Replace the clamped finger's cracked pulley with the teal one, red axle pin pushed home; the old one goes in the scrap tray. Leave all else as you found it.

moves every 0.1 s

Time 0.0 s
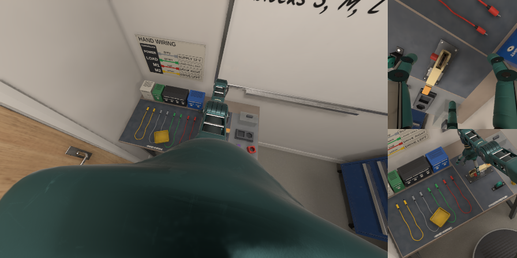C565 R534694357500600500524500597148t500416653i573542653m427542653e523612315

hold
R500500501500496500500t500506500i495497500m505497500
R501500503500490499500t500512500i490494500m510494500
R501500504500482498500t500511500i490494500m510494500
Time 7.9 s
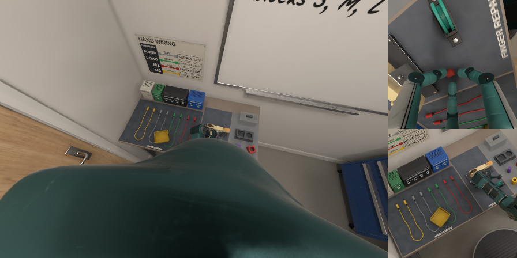C565 R526714324501600503405502468026t500478652i518511652m481511653e507649251

R503469523499485500500
R504471527499482500500
R505474529499482500500
R504481532499483500500
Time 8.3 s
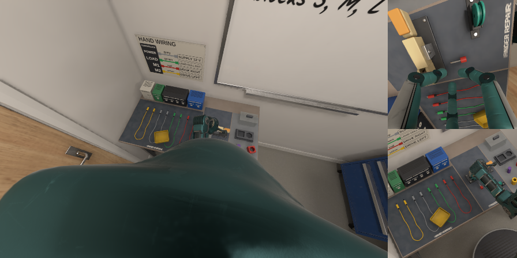C565 R527701335500600502416501446027t500478652i519511652m481511653e507648259

R503489536499484500500
R503495533499486500500
R503497525500490500500
R502499514500494500500
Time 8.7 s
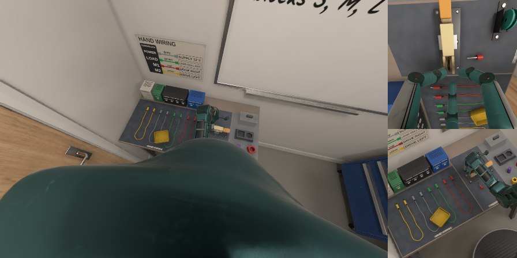C565 R529698349500600500429500429027t500478652i519511652m481511653e509646270

R500499505
hold
hold
hold
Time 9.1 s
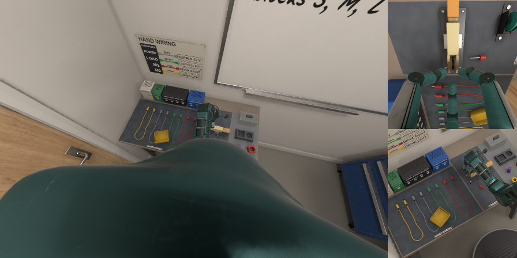C565 R529698350500600500431500428027t500478652i519511652m481511653e509645272

hold
hold
hold
R501504500
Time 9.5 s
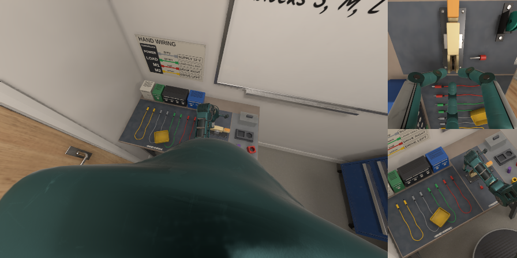C565 R529698350500600500431500428027t500478652i519511652m481511653e509645272

R501508500
R501511500
R502513500
R501510500
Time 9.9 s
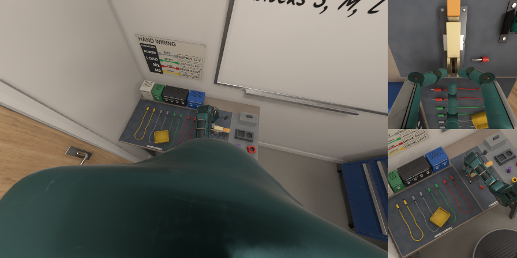C565 R529702350500600500431500428027t500478652i519511652m481511653e509645272

R500506500
hold
hold
hold
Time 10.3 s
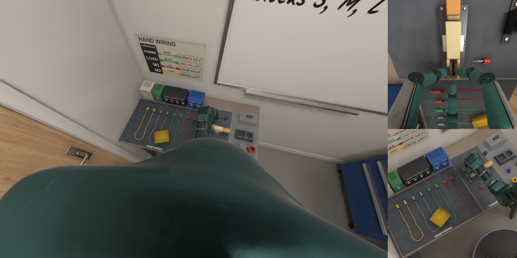C565 R529704350500600500431500428027t500478652i519511652m481511653e509645272

R500500499t500504500i496498500m505497500
hold
R501500499t500504500
Rt500504500i496497500m504498500
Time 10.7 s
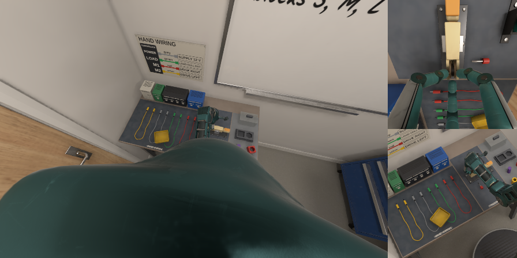C565 R529704350500600500431500428019t500482652i516509652m485508653e509645272

R500500500t500504500i496498500m503498500
Rt500501500i499499500m502499499
Rt500503498i495497497m506497497
Rt500504497i493496496m506496496
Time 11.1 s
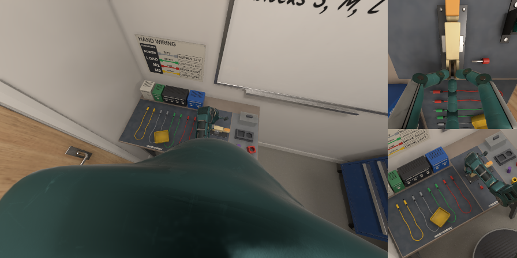C565 R529704350500600500431500428012t500484652i514508652m490506651e509645271

Rt500506498m506496497
R500499500
Rm502499499
R500498499t500504498i495497498m501500500
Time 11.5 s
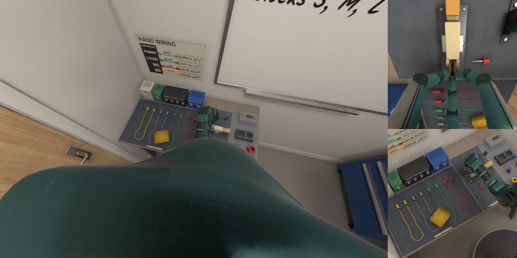C565 R529703350500600500431500428009t500485652i513508652m493504650e509645271

hold
hold
R500499500i494496497
hold
R500496500
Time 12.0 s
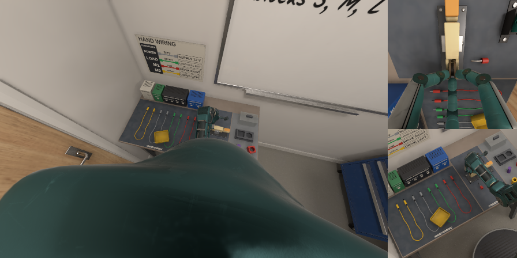C565 R529703350500600500431500428009t500485652i514508652m493504650e509646271

R500492500
R498488499
R495483499t500505498i494495497
R485483498i494495497
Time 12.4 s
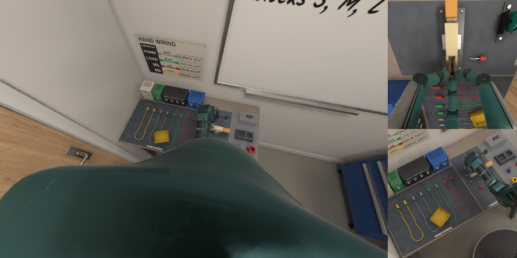C565 R529699349500600500431500428009t500485652i513508652m493504650e509646271

R471488495i494495497
R458493492i494495497
R451496489i494495497
R448498489i494495497
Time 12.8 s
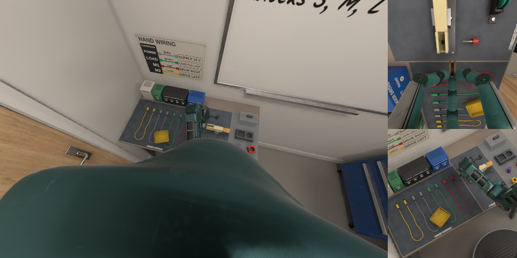C565 R512694346501600500431501428009t500485652i513508652m493504650e504647268

R448499490i495495497
R449500492i495495497
R449500494i495495497
R448500494i495494497
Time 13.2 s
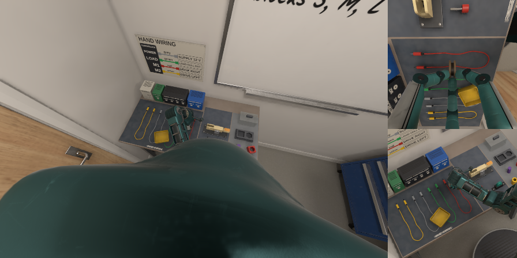C565 R489694342501600500431501428009t500485652i513508652m493504650e498646268

R448500493i495494497
R447500492i495494497
R447499491i495494497
R449501491i495494497
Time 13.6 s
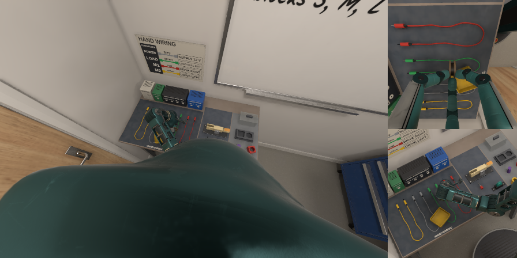C565 R468694339501600500431501428009t500485652i513508652m493504650e489644271

R453505491i495494497
R458511492i495494497
R464520494i495494497
R472522496i495494497
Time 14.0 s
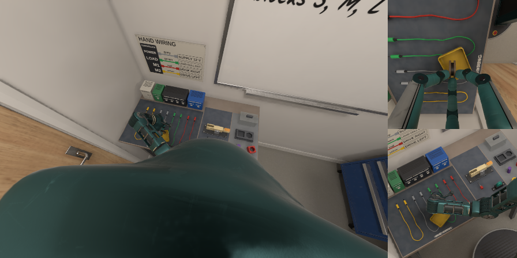C565 R448697335501600500431501428009t500485652i513508652m493504650e479640274

R480515498i495494497
R488507499i495494496
R495503499i495494496
Ri495494496
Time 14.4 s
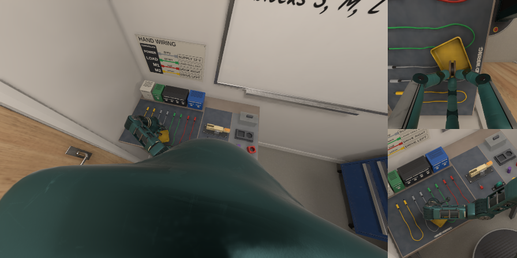C565 R441703334501600500431500428009t500485652i513508652m493504650e475638276

Ri495494497
Ri495494497
Ri495494497m499500500
Ri495493496m499500500
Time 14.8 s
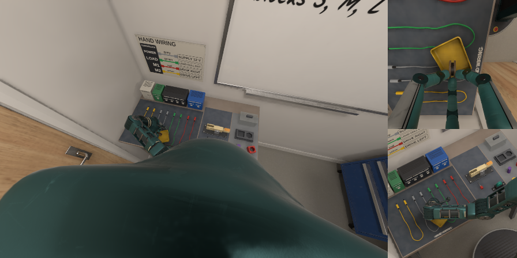C565 R441703334500600500431500428009t500485652i513508652m493504650e475638276

Ri495493497
Ri495494497m503498499
Ri495495498
Ri495494497m501499500
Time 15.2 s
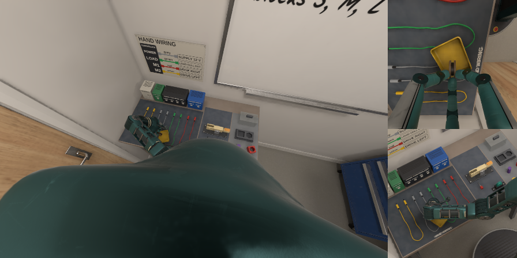C565 R441703334500600500431500428009t500485652i513508652m493504650e475638276

R501503500i495493497
R503509500t500506497i495493496
R505515499i495493496
R506519500t500505498i495493497
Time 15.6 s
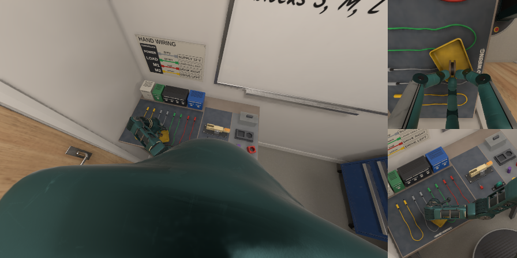C565 R442707334500600500431500428009t500485652i513508652m493504650e476638276

R504517500i496494497
R501510500i496494497
R499505500i495493497
Ri495493497
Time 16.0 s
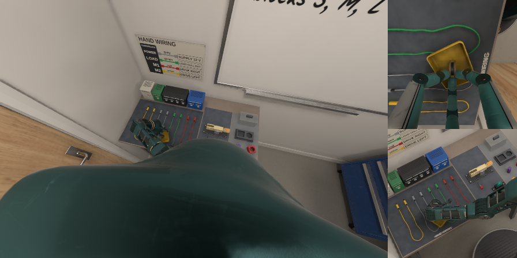C565 R443712334500600500431500428009t500485652i513508652m493504650e475638276

Ri495494497
Ri495494497m502499499
Ri495494497
Rt500503499i497497499m501500500
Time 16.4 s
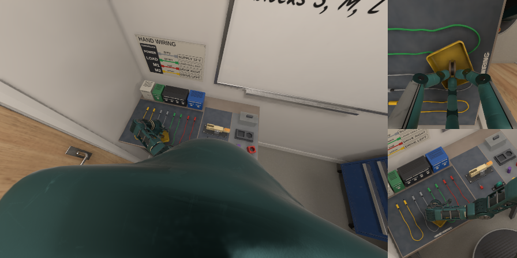C565 R443712334500600500431500428009t500485652i513508652m493504650e475638276

Rt500501500i499500500m499500500
Rt500499500i501500500
Rt500498500i501501500m498501500
Rt500497499i502501499m497502500
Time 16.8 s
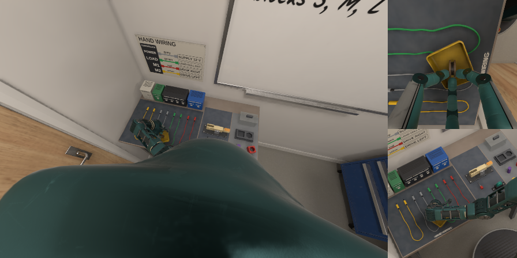C565 R443712334500600500431500428011t500484653i514508653m493504650e475638276

Ri503501499m497502500
Rt500495500i505503500m491505501
Ri504502501m491505502
Rm492505502
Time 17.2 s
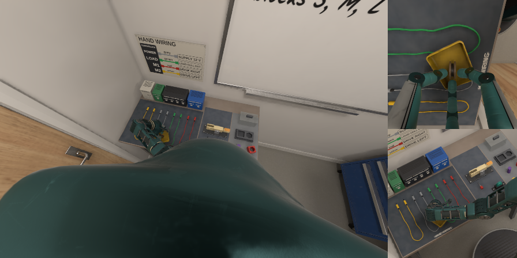C565 R443712334500600500431500428023t500479652i519511652m486508651e475638276

hold
R500497500
R500491499
R503483498
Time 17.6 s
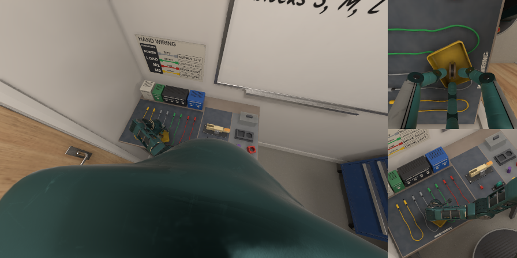C565 R443711334500600500431500428027t500478652i519511653m482511652e476638276

R508475497
R520474494
R535478491
R546485489
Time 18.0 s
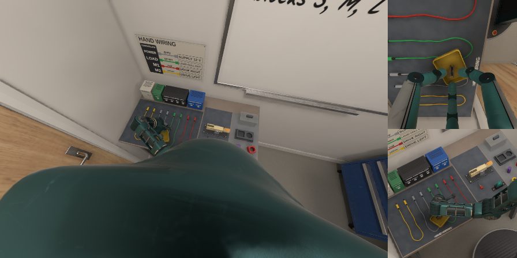C565 R451700331500600500431500428027t500478652i519511653m482511652e484643270

R551493487500499500500
R553498487
R552499488
R551499487
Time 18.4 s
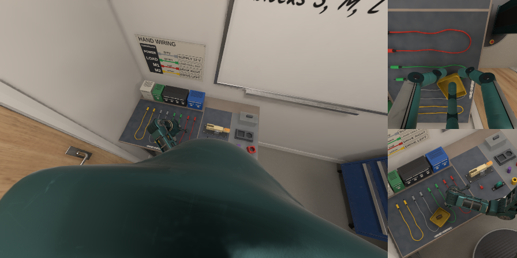C565 R474698326499600500431500427027t500478652i519511653m482511652e498648258

R550500486
R550501486
R552502486
R552501486
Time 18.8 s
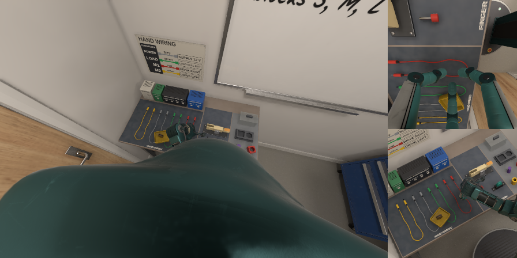C565 R493698321499600500431500427027t500478652i519511653m482511652e506649245

R550500485
R550499485
R553500485
R552502486
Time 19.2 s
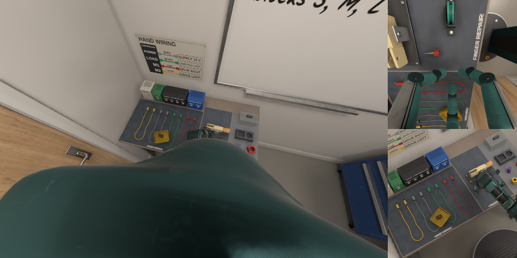C565 R516698315499600500431500427027t500478652i519511653m482511652e506649235

R549504489
R544507491500499499500
R539513491
R530515492
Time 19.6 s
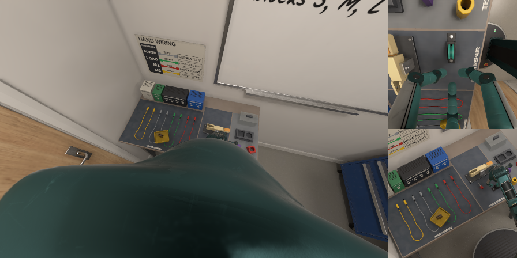C565 R537701310499600500432500427027t500478652i519511653m482511652e502649235

R520513495
R511508497
R504503499
R501501500
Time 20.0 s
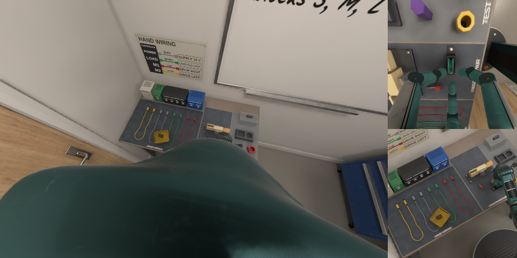C565 R545705307500600500432500427027t500478652i519511653m482511652e501649236

hold
hold
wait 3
R500503501
R500507502500501500500
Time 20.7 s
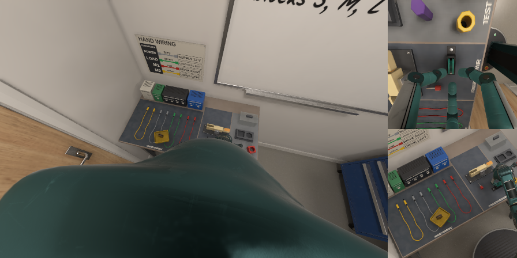C565 R545706308500600500432500427027t500478652i519511653m482511652e501649236

R499509503
R499510503
R500509502
R500506501
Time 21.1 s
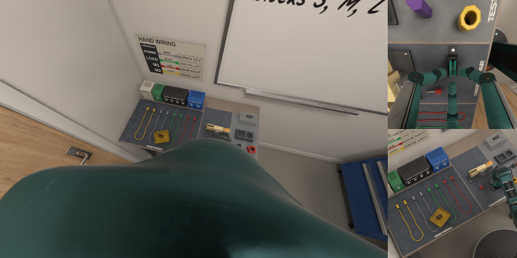C565 R545710309500600500431500427027t500478652i519511653m482511652e502649237

R500503500
hold
hold
Rt500502500i497498500m502499500
Rt500505500i495497500m504498500
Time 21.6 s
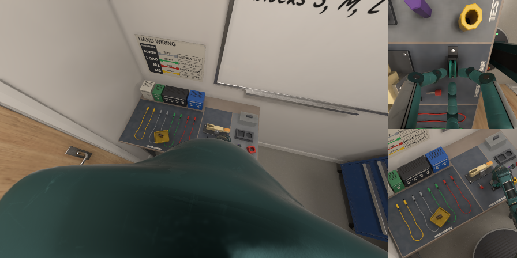C565 R545711309500600500431500427027t500478652i519511653m482511652e502649237

hold
Rt500505500i495497499m504498500
Rt500505500m504498500
Rt500501500m501499500
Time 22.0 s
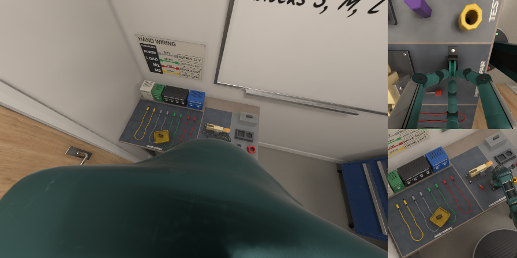C565 R545711309500600500431500427016t500484653i514508653m486508652e502649237

Rt500504498i494496497m505497497
Rt500504497i492496496m505497497
Rt500506497i492495496m506497497
Ri493496497
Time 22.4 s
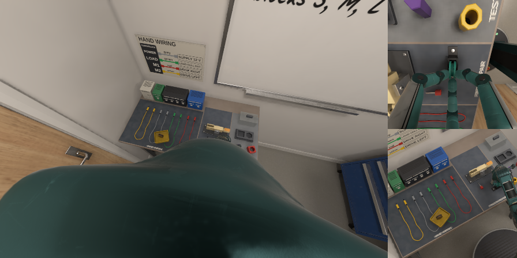C565 R545711309500600500431500427011t500484652i513507652m491505650e502649237

R500499500t500505498
R500495500m501499500
R500490501
R498484504
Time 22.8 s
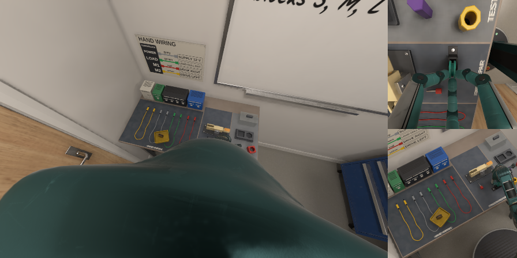C565 R545709309500600500431500427010t500484652i513507652m492505650e502649237

R495479510
R491479524
R488481537
R485482545
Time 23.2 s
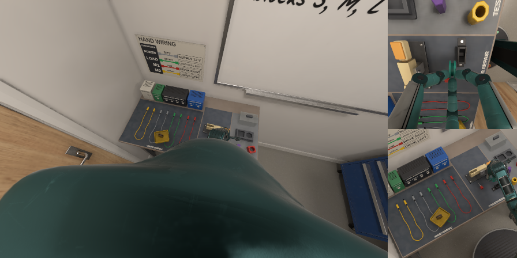C565 R542701317500600500431501427010t500484652i513507652m492505650e506649244

R483483548
R483487545
R484492540
R486497536
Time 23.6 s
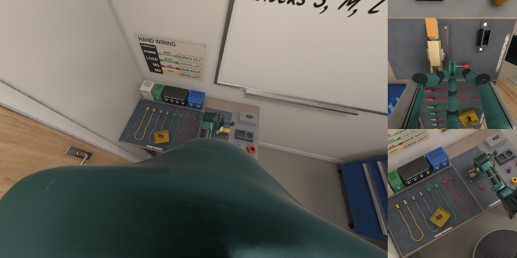C565 R534694336500600500431500427010t500484652i513507652m492505650e509648261

R488502532
R491503524
R494502516
R497501508i494495497
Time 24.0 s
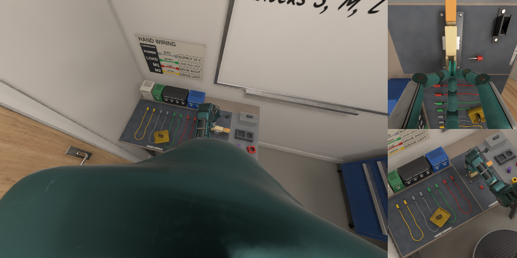C565 R529695349500600500431500427010t500484652i513507652m492505650e509645271

Ri494495497
Ri494495497
Ri494495497m501499499
Ri494495497
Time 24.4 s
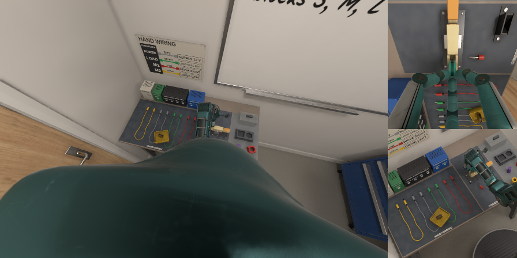C565 R529695350500600500431500427010t500484652i513507652m492505650e509645272

Ri494494497
Ri494494496
R500500500i494494496
Ri494494496m500499500
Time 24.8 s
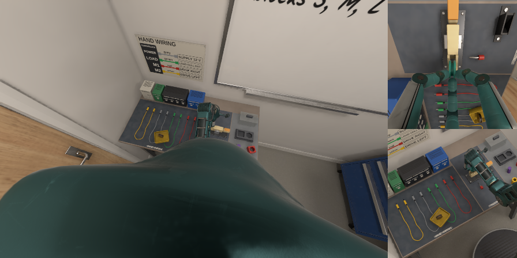C565 R529695350500600500431500427009t500484652i513507652m492504649e509645272

Ri494494497
Ri494494497m500499500
R500501500i494494497m500499500
Ri494494496m500499500
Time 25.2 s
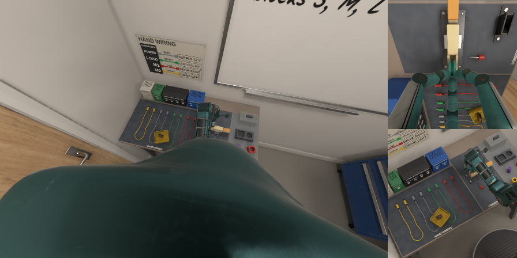C565 R529695350500600500431500427009t500484652i513507653m492504649e509645272

R500503499i494494496m500499500
R500505499499499500500i494494496m500499500
R500506499i495494497m499499500
R500506500i495494497m499499500
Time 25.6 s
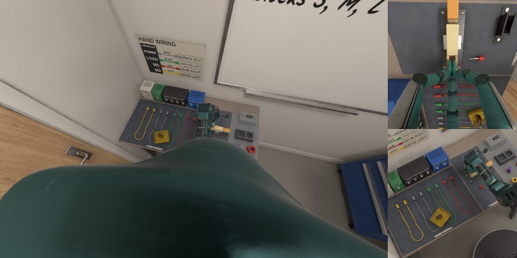C565 R529697350500600499432500427009t500484652i512507652m492504650e509645272

R500509499i495494497m499499500
R500511499i494494496m501500499
R500512500i494494496
R500511501i494494496
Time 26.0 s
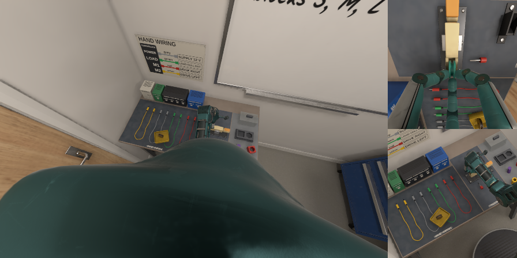C565 R529702349500600499432499427009t500484652i512507652m492504649e509646271

R500508501i494494496m499500500
R500504500i495494496
Ri495494496
Ri494494497m501500500
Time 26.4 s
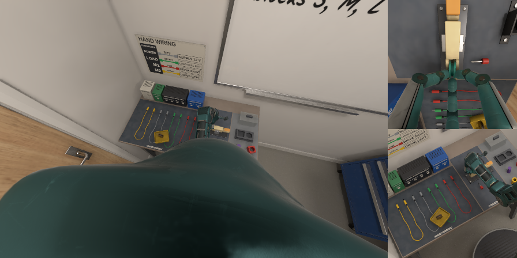C565 R529704350500600499432500427010t500484652i512507652m492505649e509645271

Ri494494497
Ri494494497
Rt500504499i496495498
Rt500501500i499498499
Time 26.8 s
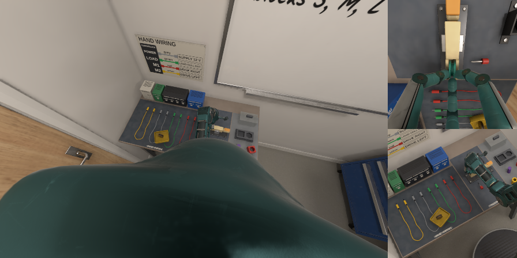C565 R529704350500600499432500427009t500484652i512507652m492505649e509646271

Rt500499500i501500500m499500500
R500502500i501501500m498501500
Rt500498500i502501500m497502500
Rt500497500i502501500m497502500
